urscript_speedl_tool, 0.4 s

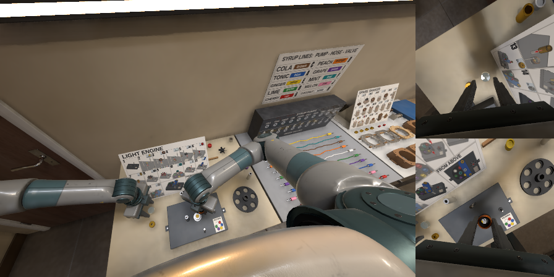R -29 697 165, 1 100 0, 91 -1 -41, 39. L -291 751 178, 1 100 0, 7 0 100, 50. Base. Camera 810, 0 76 65, 100 0 0

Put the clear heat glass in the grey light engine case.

speedl(in_tool([-0.030, -0.009, 0.065, 0.00, 0.00, 0.00]), a=5) # right
rq_move(197) # right
speedl(in_tool([-0.001, 0.000, 0.022, 0.01, 0.01, 0.00]), a=5) # left
rq_move(155) # left
set_base([0.000, 0.000, 0.000])
